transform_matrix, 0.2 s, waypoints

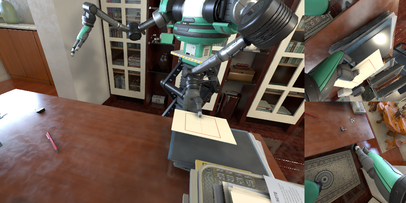R 514 -307 256, -34 5 -94, 92 -17 -34, 30, tips 55 104 75, 27 144 96, 5 153 102, -18 145 97, -39 120 89. L 261 353 125, 60 80 0, 8 -6 100, 0, tips 16 -40 124, 21 -52 126, 4 -50 125, -12 -49 121, -27 -48 109. Camera 658 632 446, -46 -73 -51, -86 51 5
right matrix: 0.177 0.924 -0.339 0.514 0.984 -0.169 0.052 -0.307 -0.009 -0.343 -0.939 0.256; gripper: 0.030; thumb: 0.055 0.104 0.075; index: 0.027 0.144 0.096; middle: 0.005 0.153 0.102; ring: -0.018 0.145 0.097; little: -0.039 0.120 0.089
left matrix: -0.794 0.081 0.602 0.261 0.600 -0.055 0.798 0.353 0.098 0.995 -0.005 0.125; gripper: 0.000; thumb: 0.016 -0.040 0.124; index: 0.021 -0.052 0.126; middle: 0.004 -0.050 0.125; ring: -0.012 -0.049 0.121; little: -0.027 -0.048 0.109

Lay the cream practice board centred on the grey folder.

right matrix: 0.175 0.924 -0.340 0.514 0.984 -0.169 0.049 -0.306 -0.012 -0.343 -0.939 0.257; gripper: 0.029; index: 0.027 0.143 0.097; middle: 0.005 0.153 0.103; ring: -0.018 0.145 0.098; little: -0.040 0.123 0.085
left matrix: -0.787 0.078 0.612 0.241 0.608 -0.061 0.791 0.404 0.099 0.995 0.001 0.125; thumb: 0.016 -0.066 0.111; index: 0.019 -0.034 0.117; middle: 0.005 -0.044 0.122; ring: -0.012 -0.047 0.120
